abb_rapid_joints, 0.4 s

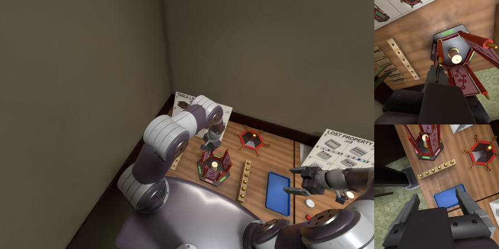R joints 39 8 63 78 30 47 -141, 358 -323 1132, 9 40 -91, 98 -21 0, 92. L joints -19 45 46 65 -2 28 -9, 434 67 989, -8 5 -100, -49 -87 0, 9. Torso joints 951. Base. Camera 10 27 1817, 53 23 -81, 39 -92 0
T_ROB_R: MoveAbsJ [38.7,8.3,62.7,77.6,30.3,46.7,-140.7], vmax, fine, tool0;
T_ROB_R: g_MoveTo 92.3;
T_ROB_L: MoveAbsJ [-18.6,45.4,45.9,65.2,-2.3,28.4,-8.7], vmax, fine, tool0;
T_ROB_L: g_MoveTo 9.3;
Set_torso [950.7];
Set_base [0.0,0.0,0.0];

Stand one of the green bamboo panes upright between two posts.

T_ROB_L: MoveAbsJ [-18.8,42.9,45.8,66.9,-2.2,29.4,-8.6], vmax, fine, tool0;
T_ROB_L: g_MoveTo 9.1;
Set_base [0.1,0.0,0.0];
